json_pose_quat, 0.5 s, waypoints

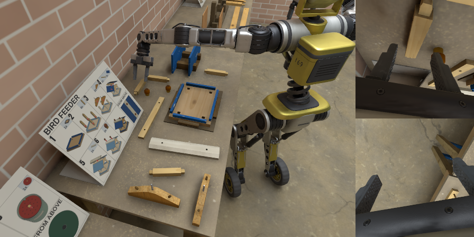R 299 -164 293, 0 0 -100, 0 100 0, 110. L 325 687 58, -46 27 -85, -51 -86 0, 52. Base. Camera -702 735 794, 67 -17 -72, -25 -97 0
{"right": {"position": [0.299, -0.164, 0.293], "rotation": [0.000, 0.000, 1.000, 0.000], "gripper": 0.110}, "left": {"position": [0.325, 0.687, 0.058], "rotation": [0.072, -0.927, 0.252, 0.267], "gripper": 0.052}, "base": [0.000, 0.000, 0.000]}

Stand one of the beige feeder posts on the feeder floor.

{"left": {"position": [0.303, 0.702, 0.018], "rotation": [0.072, -0.929, 0.248, 0.264]}}
